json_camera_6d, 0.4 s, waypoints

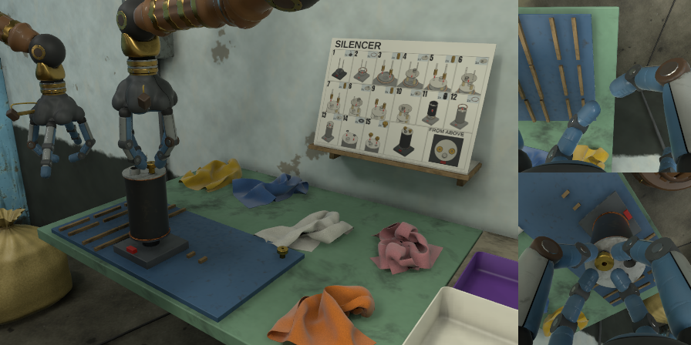R -233 -30 968, 0 94 34, -85 -18 50, 31, tips 0 -25 179, 25 0 178, 0 25 178, -25 0 178. L -514 -30 1190, 0 94 33, -99 4 -11, 24, tips 0 22 163, 146 0 157, 0 -22 163, -146 0 158. Base. Camera 540, 0 -94 -33
{"right": {"position": [-0.233, -0.030, 0.968], "rotation": [-0.530, 0.285, -0.799, -0.848, -0.177, 0.499], "gripper": 0.031, "thumb": [0.000, -0.025, 0.179], "index": [0.025, 0.000, 0.178], "middle": [0.000, 0.025, 0.178], "ring": [-0.025, 0.000, 0.178]}, "left": {"position": [-0.514, -0.030, 1.190], "rotation": [0.120, 0.331, -0.936, -0.993, 0.043, -0.112], "gripper": 0.024, "thumb": [0.000, 0.022, 0.163], "index": [0.146, 0.000, 0.157], "middle": [0.000, -0.022, 0.163], "ring": [-0.146, 0.000, 0.158]}, "base": [0.000, 0.000, 0.000]}

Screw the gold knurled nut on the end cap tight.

{"right": {"position": [-0.233, -0.025, 0.972], "rotation": [-0.432, 0.303, -0.850, -0.902, -0.144, 0.407], "gripper": 0.030, "thumb": [0.000, -0.025, 0.179], "index": [0.025, 0.000, 0.178], "middle": [0.000, 0.025, 0.178], "ring": [-0.025, 0.000, 0.178]}, "left": {"position": [-0.513, -0.030, 1.190], "rotation": [0.120, 0.330, -0.936, -0.993, 0.043, -0.112], "gripper": 0.024, "thumb": [0.000, 0.022, 0.163], "index": [0.145, 0.000, 0.158], "middle": [0.000, -0.022, 0.163], "ring": [-0.145, 0.000, 0.158]}, "base": [0.000, 0.000, 0.001]}
